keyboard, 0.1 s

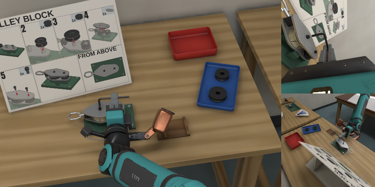R -136 932 833, -8 0 100, 4 -100 0, 4. Base. Camera 1877, -5 74 67, 100 6 0

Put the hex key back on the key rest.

> d11 r1 s3 k1 e7 j7 x4
